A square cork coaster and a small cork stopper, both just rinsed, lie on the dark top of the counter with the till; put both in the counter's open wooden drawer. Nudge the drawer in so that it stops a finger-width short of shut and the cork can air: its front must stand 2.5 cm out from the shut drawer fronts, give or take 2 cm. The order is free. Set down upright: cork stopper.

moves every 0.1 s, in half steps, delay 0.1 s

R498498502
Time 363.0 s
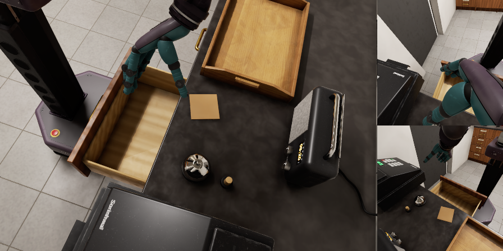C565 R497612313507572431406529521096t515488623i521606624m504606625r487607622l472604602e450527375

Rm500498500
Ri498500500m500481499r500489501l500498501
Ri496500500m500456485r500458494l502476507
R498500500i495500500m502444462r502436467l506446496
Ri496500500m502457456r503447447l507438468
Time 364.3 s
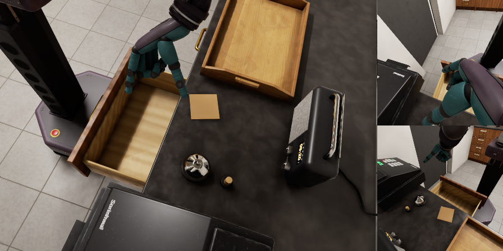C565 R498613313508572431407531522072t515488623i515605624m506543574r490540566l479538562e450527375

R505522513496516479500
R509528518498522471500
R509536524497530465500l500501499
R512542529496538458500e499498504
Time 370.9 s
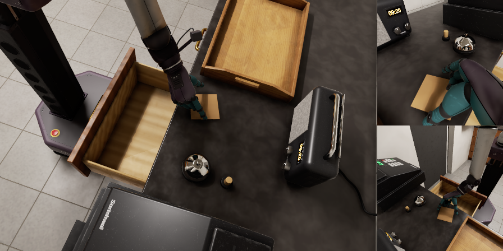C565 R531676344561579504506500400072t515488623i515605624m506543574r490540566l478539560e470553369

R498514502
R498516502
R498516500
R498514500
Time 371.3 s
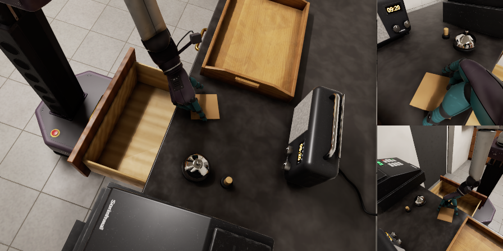C565 R531678344561579504506500400072t515488623i515605624m506543574r490540566l478539560e471555369

R498514500
R498514500
R498516500
R498516500
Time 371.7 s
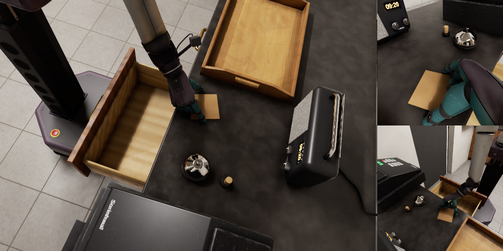C565 R531680344561579504506500400072t515488623i515605624m506543574r490540566l478539560e472557368

R498516502
R498498502
hold
R500496502t497502501i498500500
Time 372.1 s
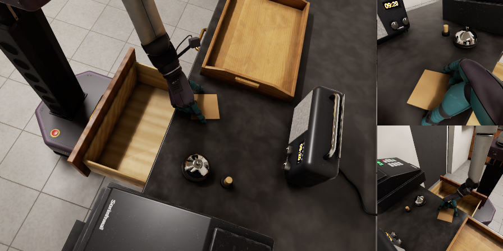C565 R531681344561579504506500400073t517487623i516606624m506543574r490540566l478539560e472557368

hold
hold
Rt498501500i499500500
Rt499507501i500495501
hold
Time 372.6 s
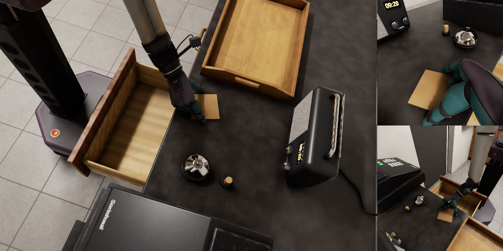C565 R531680344561579504506500400071t515488623i515605624m506543574r490540566l478539560e472557368

Rt500507501i500495501
Rt500503502i500494502
Rt500504502i500492502m500500498r500500498l501500498
Rm500500497r500500497l501500497
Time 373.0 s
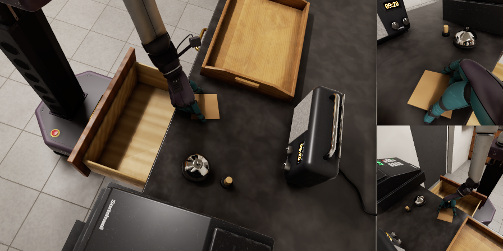C565 R531680344561579503506500400063t515494624i515602625m506543574r490540566l478539560e472557368

R495500503500502500500
R486502507500508500500m500500497r500500497l500500498
R475502513500516500500m500500497r500501498l500501498
R461502519500524500500r500501498
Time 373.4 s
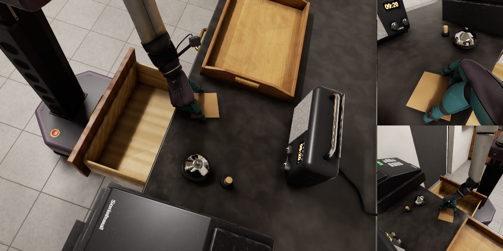C565 R530680345561579502504500400060t517495625i516597626m506544570r490540563l479539557e472557369

R450502523500530500500
R444502525500534500500
R442502525500536502500
R444502523500536502500
